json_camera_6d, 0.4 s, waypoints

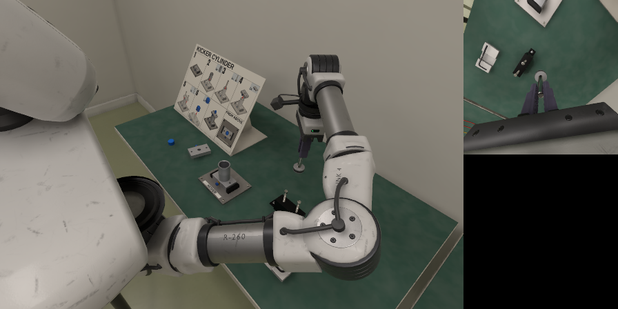R 191 -10 723, 0 75 66, 3 -66 75, 11. Base. Camera 669, 1 -75 -66
{"arm": {"position": [0.191, -0.010, 0.723], "rotation": [-0.999, -0.022, 0.024, 0.032, -0.658, 0.752], "gripper": 0.011}, "base": [0.000, 0.000, 0.000]}

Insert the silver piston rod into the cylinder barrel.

{"arm": {"position": [0.033, -0.043, 0.756], "rotation": [-0.999, -0.026, 0.018, 0.031, -0.660, 0.751], "gripper": 0.000}, "base": [0.000, 0.000, 0.000]}
